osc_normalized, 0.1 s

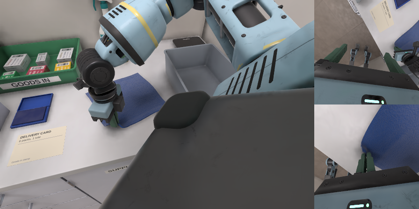R 450 -248 29, -2 2 -100, 34 -94 -2, 4. L 499 -2 272, 0 0 -100, 0 -100 0, 110. Camera 183 -67 449, 33 -57 -75, -86 -50 0

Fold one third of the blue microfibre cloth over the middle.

[0.082, -0.084, 0.075, 0.044, 0.088, 0.031, 0.89, 0.000, 0.000, 0.000, 0.000, 0.000, 0.000, -1.00]
